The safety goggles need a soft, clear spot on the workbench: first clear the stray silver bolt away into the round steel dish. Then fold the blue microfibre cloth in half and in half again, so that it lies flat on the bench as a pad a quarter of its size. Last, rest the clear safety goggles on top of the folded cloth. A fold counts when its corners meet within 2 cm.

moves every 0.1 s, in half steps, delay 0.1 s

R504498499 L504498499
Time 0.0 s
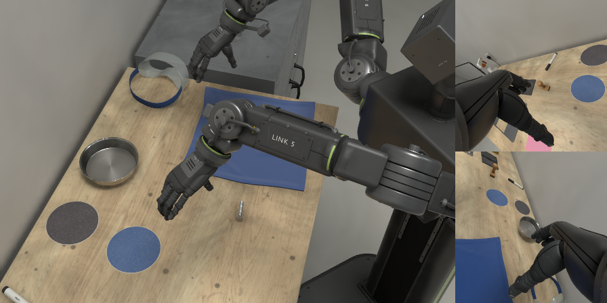C549 R492734515500600500413500450081t513490603i518589604m503590605r489590602l476588586e576687564 L480722412500600500587500550081t513510603i518411604m503410605r489410602l476412586e568676387

Rm500499500
Ri498500500m500484499r500491501l500498501
Ri496500500m500463488r500464495l502480506
Ri496500500m501452468r502446473l505455497
R502498499i497500500m502463463r502455456l506448474
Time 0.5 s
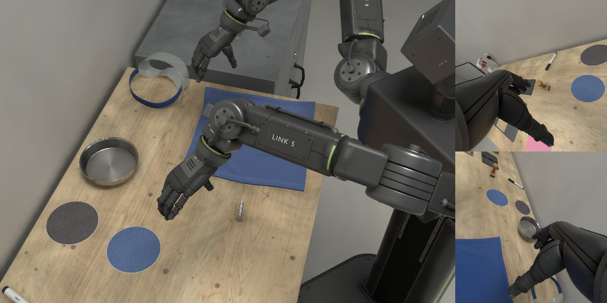C549 R492734515500600500413500450069t513490603i514589604m504554594r489555597l478567591e577687564 L480722412500600500587500550081t513510603i518411604m503410605r489410602l476412586e568676387

Rm502483472l504465460
Rr501496480
Rm500498494l500499487
Rm500500496r500501495l500501495
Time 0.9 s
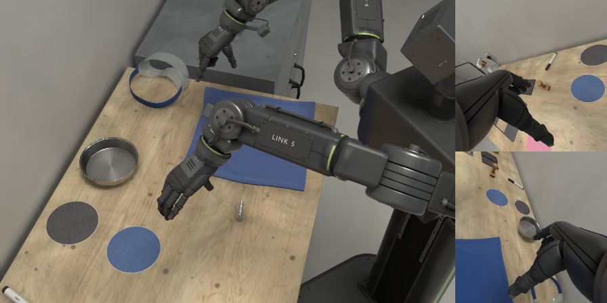C549 R492734515500600500413500450061t513489603i513589604m505537566r492533560l482532553e576687564 L480722412500600500587500550081t513510603i518411604m503410605r489410602l476412586e568676387

R507504489500490500500t500506501i500495501
R510514474500474500500t500509500i499490498
R513522462500462500500t500511495i500488494
R512526457500456500500t500513489i500487488
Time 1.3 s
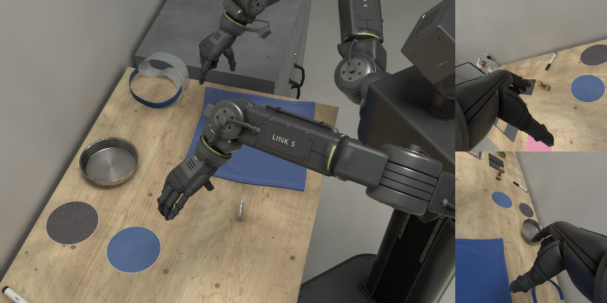C549 R493735513500600500418500443050t513496604i513580604m505537563r492534555l482533550e575689565 L480722412500600500587500550081t513510603i518411604m503410605r489410602l476412586e568676387

R512526457500454500500t500512487i500489488
R512526457500452500500t500511491i500490493
R512524457498452501500t501511495i501490497
R514524459500454500500t501510498i501495499
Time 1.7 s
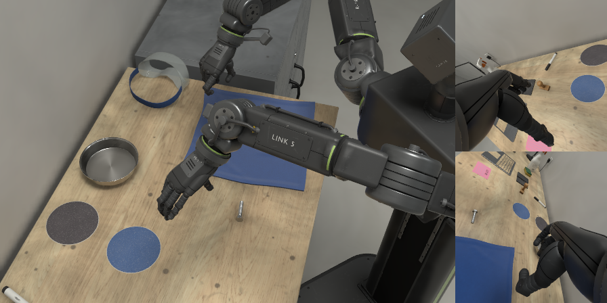C549 R494741504500600500440500420026t513513591i513565592m505537563r492534555l482533550e567697568 L480722412500600500587500550081t513510603i518411604m503410605r489410602l476412586e568676387

R514522459500454500500t501505499i501495500
R512522460500454500500
R512522460500454500500
R510522461500454500500i500499500
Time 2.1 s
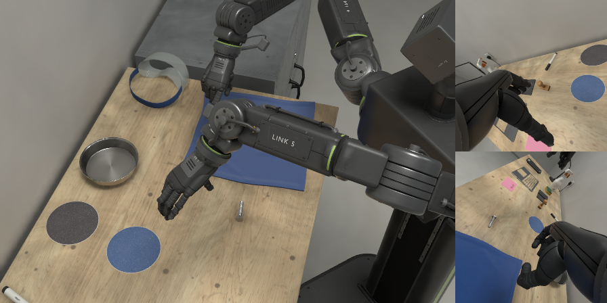C549 R496745497500600500465500406018t514518590i514560592m505537563r492534555l482533550e558703568 L480722412500600500587500550081t513510603i518411604m503410605r489410602l476412586e568676387

R512522463500454500500
R512522463500454500500t500501500
R513522462500454500500t499500500i500498499
R513522462500454500500t500504499i501494498m500500498r500500499l501500499
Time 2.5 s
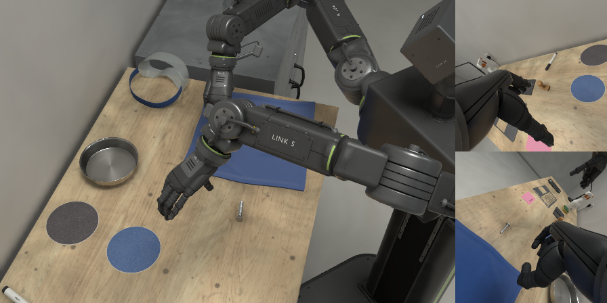C549 R498749491500600501492501400017t514518590i514559591m505537563r492534555l482533550e549708566 L480722412500600500587500550081t513510603i518411604m503410605r489410602l476412586e568675387

R513522462500454500500t500501500i500498500m500500499r500499500l501500500
R513522462500454500500i499502501r500500501
R512522460500454500500i499503501m500500501r500500501
R510522461500454500500
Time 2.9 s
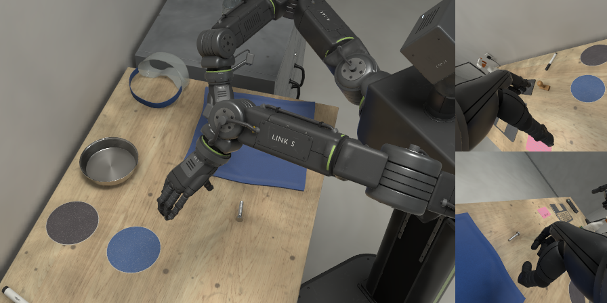C549 R499753484500600501521501402015t514520590i514559592m505537562r492534556l483533550e539714563 L480722412500600500587500550081t513510603i518411604m503410605r489410602l476412586e568675387

R512524460500454500500
R512524460500454500500
R514524459500454500500
R514524459500454500500
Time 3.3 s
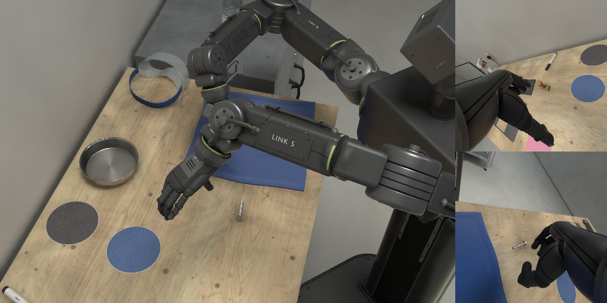C549 R501758477500600501547500412016t514519590i514559591m505537562r492534556l483533550e528722557 L480722412500600500587500550081t513510603i518411604m503410605r489410602l476412586e568675387

R512524457500454500500e446524454 Le496504501
R514524456500454500500e447500452 Le497504500
R514522456498454501500e449480451 Le497504500
R514522456498454501500e452474449 Le497504502
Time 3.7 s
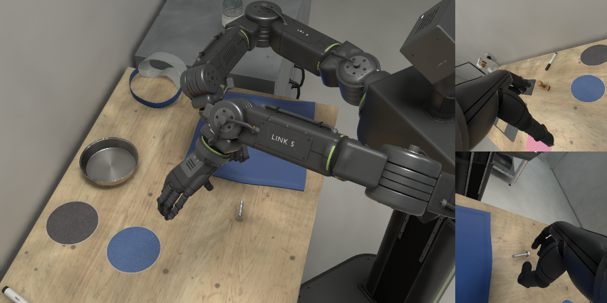C549 R502762471500600500568500426016t514519590i514559591m505537562r492534556l483533550e521725551 L480722412500600500587500550081t513510603i518411604m503410605r489410602l476412586e568675387

R514520459500454500500e452470446 Le497504502
R514520459501454502500e453466440 Le495504504
R512518460501454502500e456464438
R512518460500454500500e458466434
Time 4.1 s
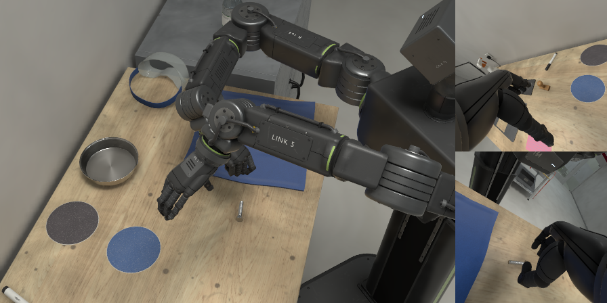C549 R504766463500600500586500448016t514519590i514559591m505537562r492534556l483533550e513720541 L480722412500600500587500550081t513510603i518411604m503410605r489410602l476412586e568676387

R514522459500454500500e461464431
R514528459500454500500e463472427
R512552463498460501500e469478431
R507584474500472500500e472498435
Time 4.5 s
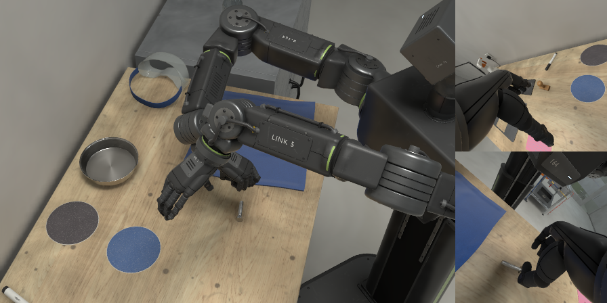C549 R506770456500600500597500474016t514519590i514559591m505537562r492534556l483533550e506714529 L480722412500600500587500550081t513510603i518411604m503410605r489410602l476412586e568676387

R506584485500484500500
R505554496
hold
hold
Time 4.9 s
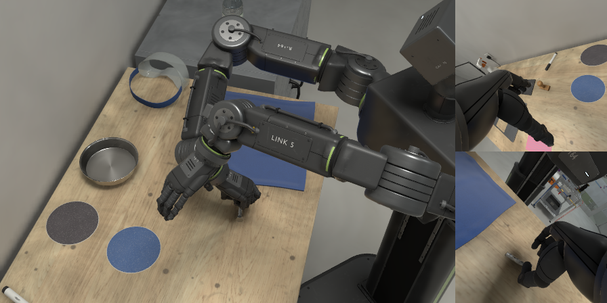C549 R507783454501600501599499484016t514519590i514559591m505537562r492534556l483533550e502715521 L480723412500600500587500550081t513510603i518411604m503410605r489410602l476412586e568676387

R504498499500500503500 L504498499
hold
hold
R502498499
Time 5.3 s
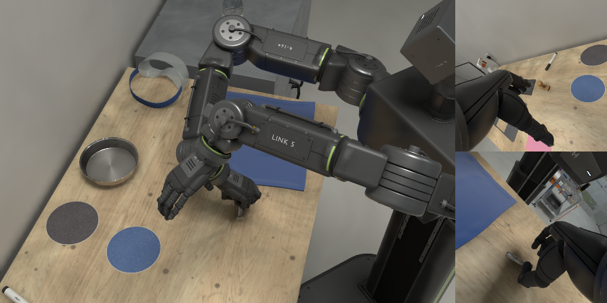C549 R507783454500600500599500484016t514519590i514559591m505537562r492534556l483533550e502715521 L480722412500600500587500550081t513510603i518411604m503410605r489410602l476412586e568676387

hold
R503504498
R503528495
R504552492
R505556493
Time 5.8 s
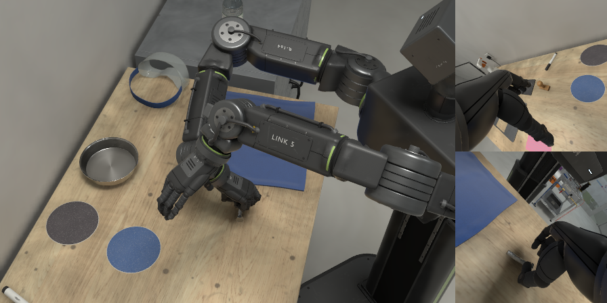C549 R507787453500600500599500484016t514519590i514559591m505537562r492534556l483533550e502717519 L480722412500600500587500550081t513510603i518411604m503410605r489410602l476412586e568676387

R503546495
R503534498
R504526499
R504516499
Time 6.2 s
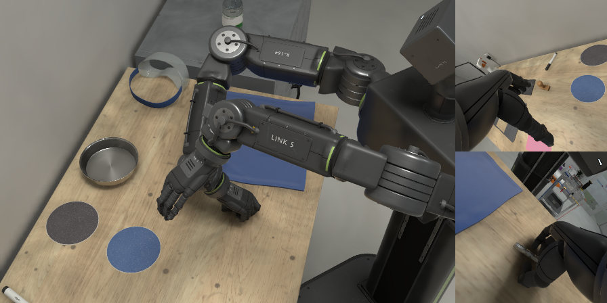C549 R507794453500600500599500484016t514519590i514559591m505537562r492534556l483533550e501720518 L480722412500600500587500550081t513510603i518411604m503410605r489410602l476412586e568676387

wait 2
Rt500500501i500502502
hold
Rt500503501i500499502 L504500499500502500500t500497501i500503501m500503500r500503500l500502501
R501502502t500504501i500497502e499494496 L516504500500506500500t500492501i500509501m500509500r500509500l500506503
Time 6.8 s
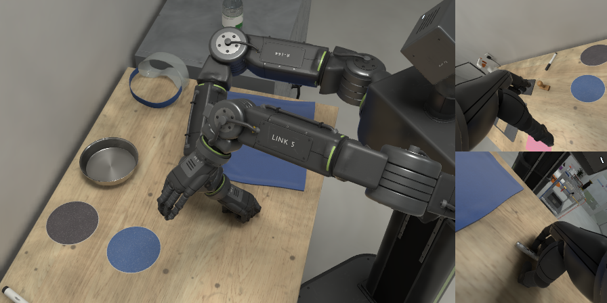C549 R507795452500600500599500484015t514520590i515558590m505537562r492534556l483533550e501721518 L480722412500600500587500550081t513510603i518411604m503410605r489410602l476412586e568676387

R501500502 L526506500500512500500t500488501i500512501m500512500r500512500l500508504e510502464
Rt500504500i500496501 L533508500500516500500t500488500i500512500m500512500r500512500e514502456
Ri500496501 L536510500500518500500t500489500i500511500m500512500r500512500l500506503
Ri500495501 L536510500500518500500t500489500i500511500m500512500r500512500l501509502
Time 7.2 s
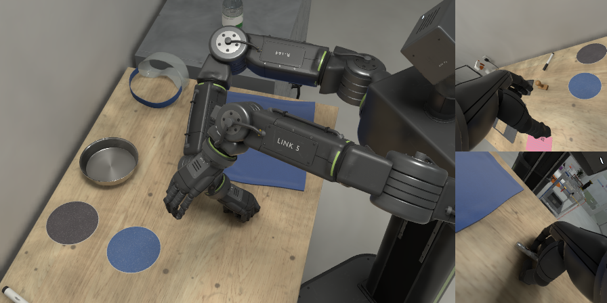C549 R507794453500600500599500484010t514523591i514556591m505537562r492534556l483533550e501719517 L483723413500600500589500545064t513499605i518423606m503422605r490422602l476419589e569675383

Rt500497500 L537510502500518500500t500487500i500511500m500512500r500512500l501513502
Ri500496501 L535510503502518499500t500488500i500511500m500512500r500512500l500514501
Ri500496500 L536510500502518499500t500490500i500505500m500505500r500505500l500512500
Ri500496500 L534510501500518500500t500497500i500506500m500505500r500505500l500504500
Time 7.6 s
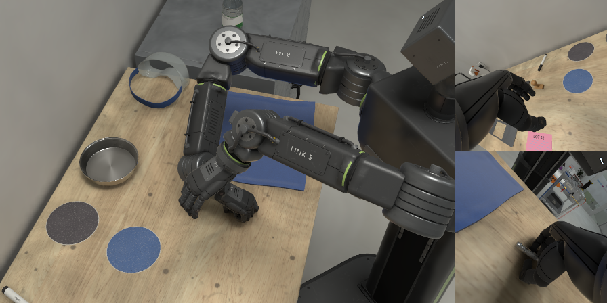C549 R507794453500600500599500484009t514523590i515551591m505537562r492534556l483533550e501719517 L489726413500600500594500535037t513485605i518436606m503436605r490436602l477433592e573674376

R502500499i500496500 L536510500500518500500t500497500m500503500r500503500l500504500
R502494499i500496501 L535510503500518500500m500502500
R502484499i500496501 L534510501502518499500t500493498i500505499m500503499
R503470500i500496500 L534510501502518499500t500498500i500501500m500501500
